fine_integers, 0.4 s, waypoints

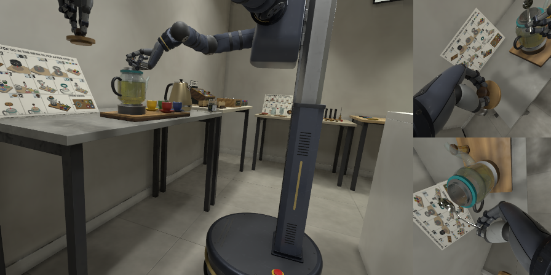R 570 243 1050, 89 46 -3, 7 -21 -98, 0, tips 14 42 124, 24 53 125, 6 54 125, -10 43 56, -22 42 51. L 550 484 1087, 0 0 -100, -90 43 0, 20, tips 14 -29 124, 23 -63 125, 6 -65 125, -10 -43 56, -22 -41 51. Base. Camera -29 1023 931, 31 -93 -19, -94 -33 7
56980,24315,105041,-15411,7214,-10036,0,1412,4212,12447,2434,5302,12461,638,5400,12521,-997,4311,5617,-2182,4166,5068,55033,48390,108663,16733,-26564,-27,1978,1399,-2896,12420,2325,-6271,12461,552,-6477,12510,-987,-4290,5560,-2170,-4144,5065,0,0,0

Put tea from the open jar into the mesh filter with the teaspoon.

57098,24319,106311,-14534,8446,-8609,0,1678,5815,11844,2217,4526,12131,565,4612,12128,-1008,4333,5608,-2145,4166,5062,55028,48370,108690,16735,-26567,-31,498,1550,-4792,11816,2257,-5545,12293,554,-5465,12109,-997,-4310,5523,-2133,-4145,5072,0,-1,0
